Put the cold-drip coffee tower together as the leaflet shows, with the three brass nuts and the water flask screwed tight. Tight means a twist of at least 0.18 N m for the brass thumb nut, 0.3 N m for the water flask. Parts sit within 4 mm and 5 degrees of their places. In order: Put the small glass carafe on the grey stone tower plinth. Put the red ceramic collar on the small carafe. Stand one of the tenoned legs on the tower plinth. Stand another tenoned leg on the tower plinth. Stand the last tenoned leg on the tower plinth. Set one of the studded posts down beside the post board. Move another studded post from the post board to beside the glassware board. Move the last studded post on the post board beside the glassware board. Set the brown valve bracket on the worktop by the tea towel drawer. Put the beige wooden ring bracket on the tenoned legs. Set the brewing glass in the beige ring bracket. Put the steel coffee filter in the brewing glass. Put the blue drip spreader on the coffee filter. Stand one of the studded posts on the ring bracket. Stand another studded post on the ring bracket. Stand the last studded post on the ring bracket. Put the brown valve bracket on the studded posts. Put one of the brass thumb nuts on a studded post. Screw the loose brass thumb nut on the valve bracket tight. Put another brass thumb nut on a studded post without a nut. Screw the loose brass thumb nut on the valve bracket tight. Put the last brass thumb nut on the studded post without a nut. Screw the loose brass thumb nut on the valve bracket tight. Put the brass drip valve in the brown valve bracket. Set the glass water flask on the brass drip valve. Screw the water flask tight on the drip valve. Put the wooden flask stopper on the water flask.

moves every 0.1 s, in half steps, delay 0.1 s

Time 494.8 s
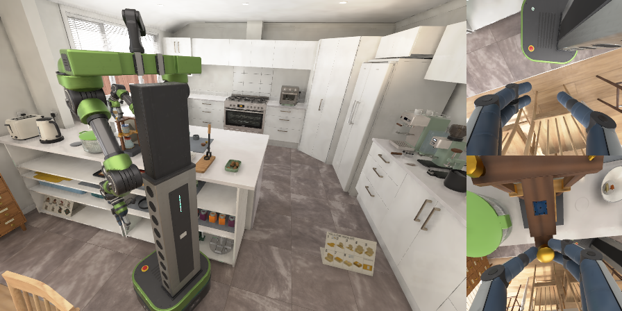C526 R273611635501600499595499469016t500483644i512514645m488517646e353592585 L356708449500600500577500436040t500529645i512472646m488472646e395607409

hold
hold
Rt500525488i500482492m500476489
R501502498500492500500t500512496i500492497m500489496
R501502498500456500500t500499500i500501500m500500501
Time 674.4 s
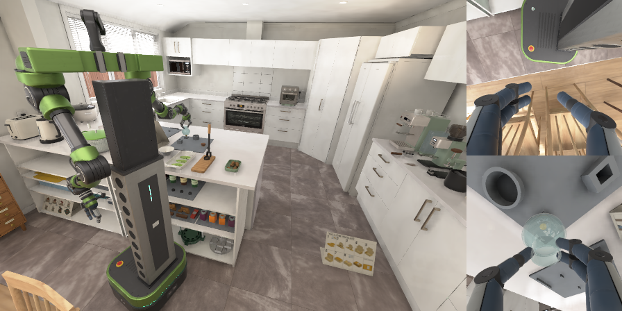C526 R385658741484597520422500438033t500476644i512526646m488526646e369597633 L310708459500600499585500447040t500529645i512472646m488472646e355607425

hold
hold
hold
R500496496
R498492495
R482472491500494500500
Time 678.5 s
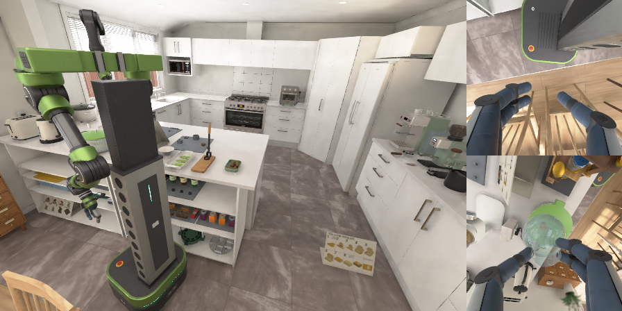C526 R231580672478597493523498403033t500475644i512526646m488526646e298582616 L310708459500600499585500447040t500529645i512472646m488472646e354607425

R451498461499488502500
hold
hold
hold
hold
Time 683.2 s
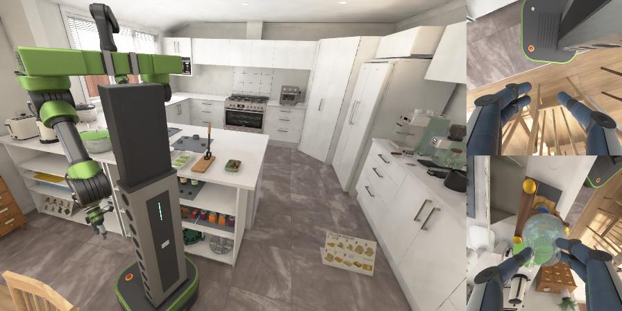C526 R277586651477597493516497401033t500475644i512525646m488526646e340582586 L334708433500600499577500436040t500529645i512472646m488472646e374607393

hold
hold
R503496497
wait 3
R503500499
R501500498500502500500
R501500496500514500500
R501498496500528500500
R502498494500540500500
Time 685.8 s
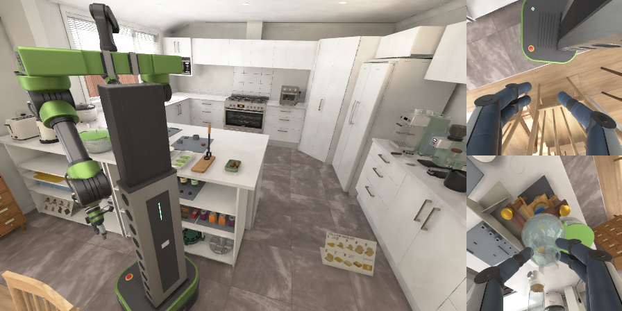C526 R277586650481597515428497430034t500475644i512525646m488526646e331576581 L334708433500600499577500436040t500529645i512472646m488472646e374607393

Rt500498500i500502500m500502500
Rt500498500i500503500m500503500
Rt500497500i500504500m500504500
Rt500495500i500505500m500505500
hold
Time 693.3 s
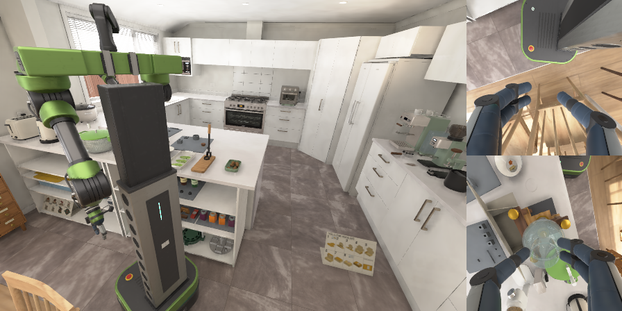C526 R276586650500600499457499410044t500469644i512529646m488531646e328566583 L334708433500600500577500436040t500529645i512472646m488472646e374607393

R504498501502366501500t500499500
R504498500502370501500t500503500i500497500m500497500
R503496499504402501500t500512500i500488500m500488500
R503496499501440503500m500489500
R503496499501472503500t500506499i500495499m500495499
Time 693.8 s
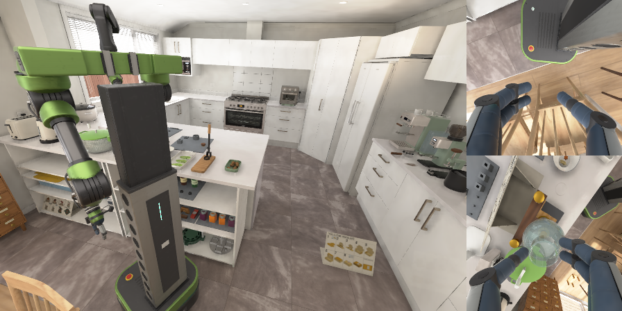C526 R277586650501600500541499409042t500470645i512529647m488529646e335578584 L334708433500600499577500436040t500529645i512472646m488472646e374607393

R503498499t500515494i500490496m500489496
Rt500527488i500482493m500480493
R501500496500504500500t500529487i500479492m500477492
R501498496500536500500t500529487i500477492m500474491
R501498496500576500500
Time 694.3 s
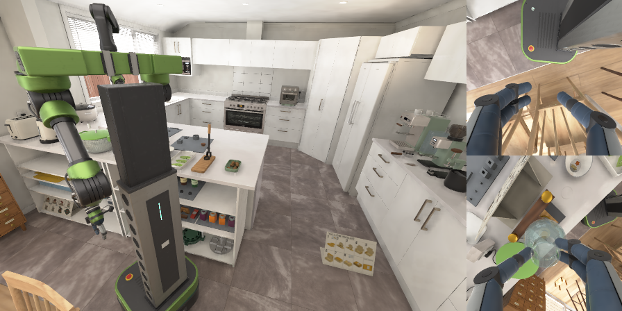C526 R277586650500600500551500414033t500475644i512524646m488526646e336579585 L334708433500600499577500436040t500529645i512472646m488472646e374607393

R501500498500610500500t500528488
R501500498500628500500
R501498498503634499500
R501498498503636499500
R501498498503638499500
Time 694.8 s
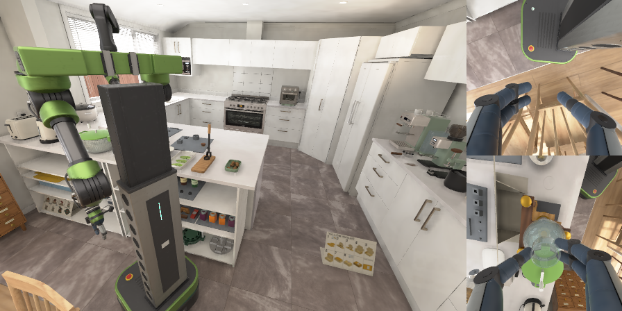C526 R277586650499600499489499401033t500475644i512524646m488526646e331573583 L334708433500600500577500436040t500529645i512472646m488472646e374607393

R503498499501634498500t500523491i500481494m500479493
R504498500501600498500t500509497i500493498m500492498
R504498500501554498500t500499500i500501500m500501500
R503498499503490499500t500498500i500502500m500502500
R503498499500436500500t500498500i500503500m500503500
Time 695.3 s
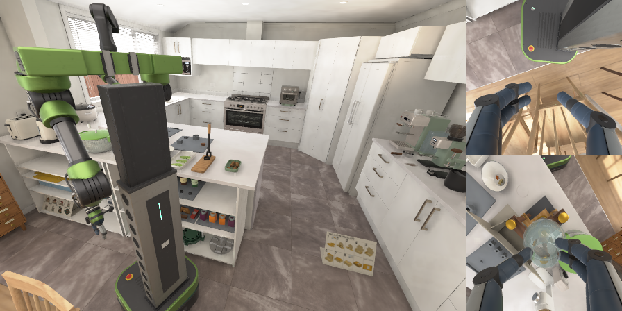C526 R276586650499600500423499436036t500473644i512525646m488527646e326554585 L334708433500600500577500436040t500529645i512472646m488472646e374607393

R503498499500396500500t500497500i500504500m500504500
R503498497500376500500t500495500i500506500m500504500
R505498498503370499500t500494501
R505498498502368501500t500497501
R504498500502366501500
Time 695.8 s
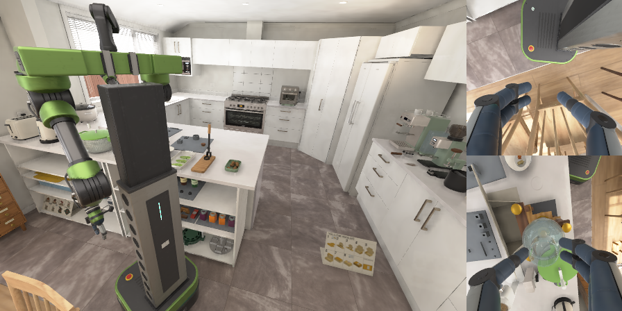C526 R276586650500600499472499404047t500467644i512531646m488532646e329569583 L334708433500600500577500436040t500529645i512472646m488472646e374607393

R504498500502368501500t500502500i500498500m500498500
R503496499504396501500t500510500i500490500m500489500
R503494499503436503500t500509501i500492501m500492501
R501496498501470503500t500506499i500496500m500495500
Rt500516494i500489497m500488496
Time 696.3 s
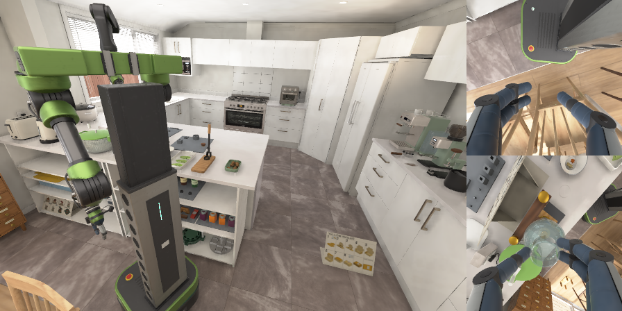C526 R277586650500600500548500412037t500472646i512526646m488527647e335579584 L334708433500600499577500436040t500529645i512472646m488472646e374607393

Rt500527488i500480493m500479492
R503498499500502500500t500528487i500478492m500476491
R503498499500532500500t500529487i500476491m500473490
R503498497500572500500t500528488
R501498496500608500500
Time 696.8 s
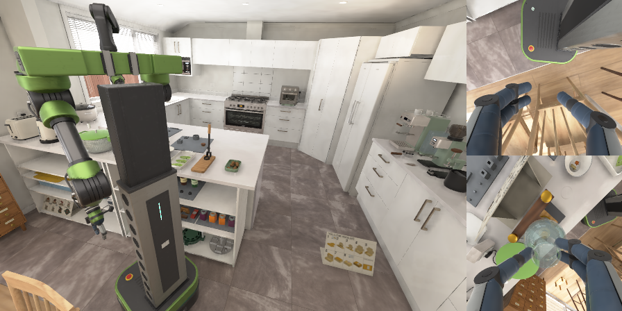C526 R277586650500600500549500413033t500476644i512525646m488527646e336579585 L334708433500600499577500436040t500529645i512472646m488472646e374607393

R501498498500628500500
R499496497503634499500
R501496498503636499500
R501496498503636499500
R503496499503634499500
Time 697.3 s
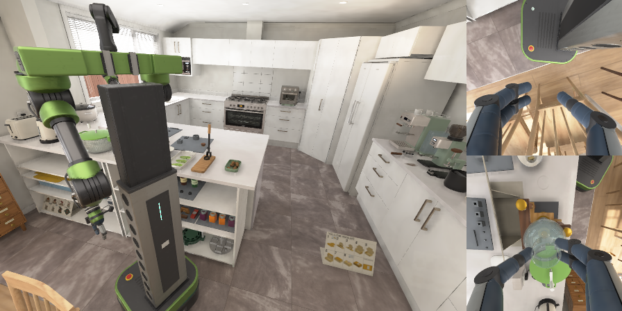C526 R276586650499600499473499404033t500476644i512525646m488527646e330570583 L334708433500600499577500436040t500529645i512472646m488472646e374607393

R505496498501604496500
R505496498501564496500
R505496498501530498500
hold
hold
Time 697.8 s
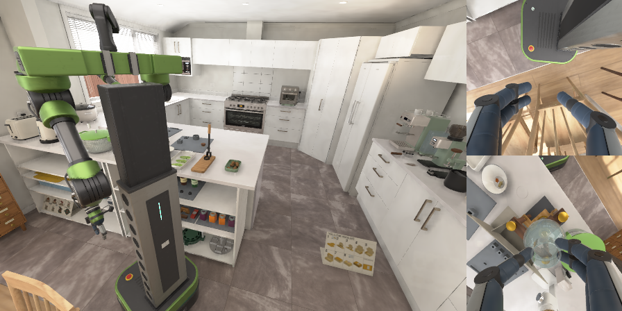C526 R276586650500600500421500439033t500476644i512525646m488527646e326552585 L334708433500600499577500436040t500529645i512472646m488472646e374607393

hold
Rt500524491i500480493m500476492
R503496497500492500500t500510497i500491498m500490498
R501498496500458500500t500499500i500501500m500501500
R501498496500420500500t500498500i500502500m500502500
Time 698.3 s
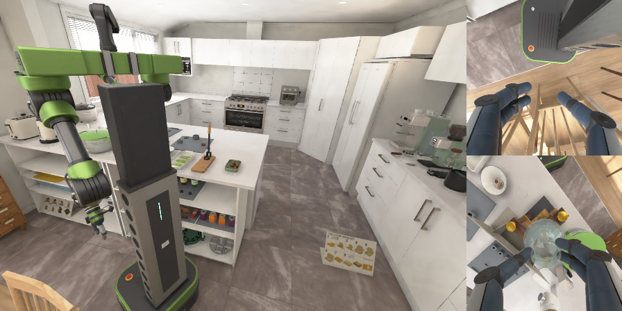C526 R276586650500600500421500438034t500474644i512525646m488527647e326552585 L334708433500600499577500436040t500529645i512472646m488472646e374607393

R501498496502388501500t500498500i500503500m500503500
R503498497502372501500t500497500i500503500m500504500
R505498498502368501500t500495500i500505500m500504500
R505498498502366501500t500494501i500505500
R504498500502366501500
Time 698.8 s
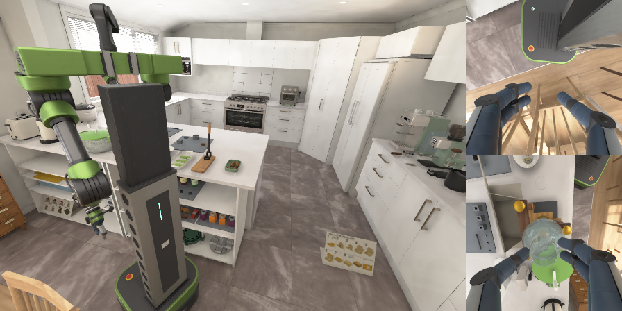C526 R276586650500600499484499401045t500469644i512530646m488532647e330570583 L334708433500600500577500436040t500529645i512472646m488472646e374607393

R503498499502372501500t500503501i500496501m500495500
R502498501502404501500t500509501i500492501m500492500
R503496499t500508499i500494499m500493499
R503498499502476501500t500518494i500486496m500486496
Rt500527488i500479493m500478493
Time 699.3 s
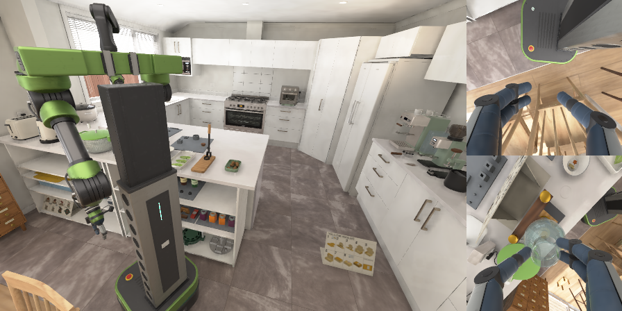C526 R276586650500600500550500413037t500473645i512526646m488527647e335578585 L335708433500600499577500436040t500529645i512472646m488472646e374607393

R503498499t500528487i500478492m500477492
R503498497499504502500t500529487i500476491m500474491
R503498497499540502500t500528488i500476492
R501498498500580500500
R499498497500612500500
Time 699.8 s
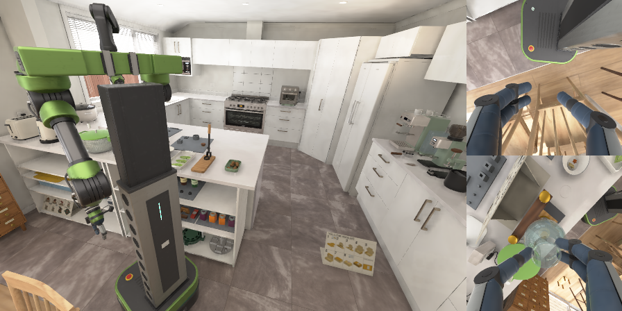C526 R277586650500600499543500410033t500475644i512525646m488527646e336579585 L334708433500600500577500436040t500529645i512472646m488472646e374607393

R499498497501628498500
R499498497503634499500
R501498498503636499500
R501498498503638499500
R503498499503630499500t500521492i500482495m500480494
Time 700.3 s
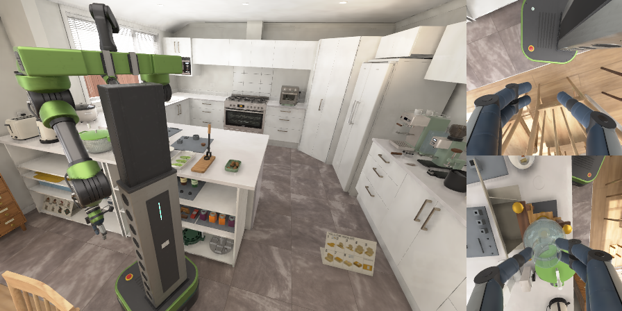C526 R276586650499600499461499408033t500475644i512525646m488527646e329569583 L334708433500600500577500436040t500529645i512472646m488472646e374607393

R505498498501596496500t500507498i500494499m500493499
R505498498501548498500t500499500i500501500m500501500
R505498498501482498500t500498500i500502500m500502500
R503498497500428500500t500498500i500503500m500503500
R503498497500390500500t500497500i500504500m500504500
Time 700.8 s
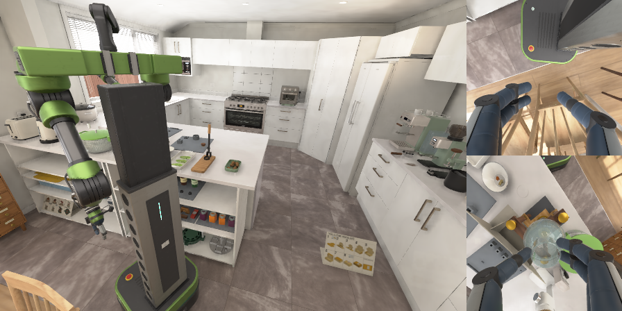C526 R276586650500600500427500432039t500472644i512527646m488529646e326554585 L334708433500600500577500436040t500529645i512472646m488472646e374607393

R505498498502374501500t500495501i500505500m500504500
R506498500502368501500t500495501
R504498500502366501500t500496501
R504498500502366501500
R502498501502372501500t500504500i500496500m500496500
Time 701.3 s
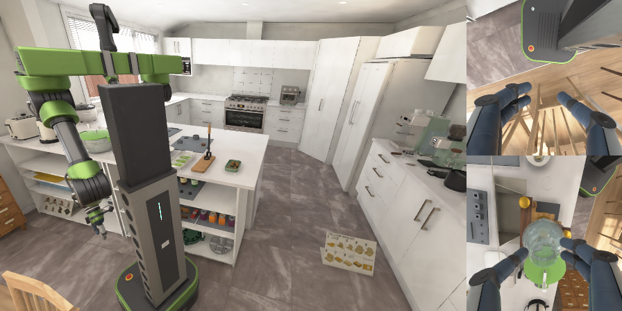C526 R276586650500600499502499400049t500466645i512532646m488533646e331573583 L334708433500600500577500436040t500529645i512472646m488472646e374607393

R502496501502404501500t500512500i500489500m500488500
Rt500508498i500495499m500494499
R501496498501476503500t500517495i500488497m500487497
Rt500526489i500481494m500480493
R501496496t500528488i500479493m500478492
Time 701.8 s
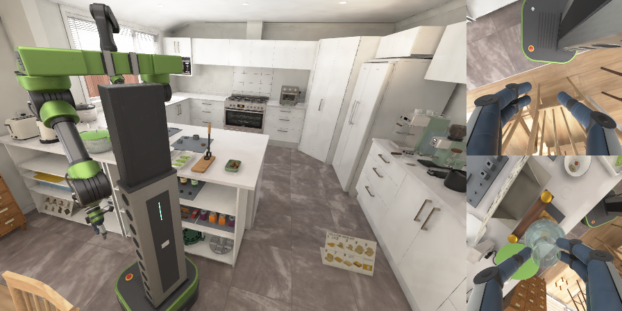C526 R276586650500600500551500414035t500474644i512526646m488527646e336579585 L334708433500600499577500436040t500529645i512472646m488472646e374607393

R501498496500506500500t500529487i500476492m500474491
R503498497500540500500t500528488
R501498496500578500500
R501496496500612500500t500523491i500481494m500479493
R501496496502628501500t500521492i500483495m500481494
